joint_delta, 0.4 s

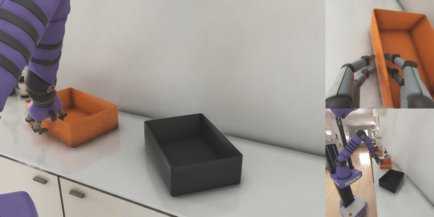R joints -39 41 38 121 17 -13 18, 191 549 883, -4 65 -76, 90 35 25, 19, tips 18 -17 147, 18 18 147, -18 18 147, -18 -18 147. Torso joints 524. Camera 258 -518 1362, 25 88 -40, 96 -28 -1

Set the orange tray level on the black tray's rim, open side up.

R501499500501500500500489t500505500i500494500m500493500r500505500
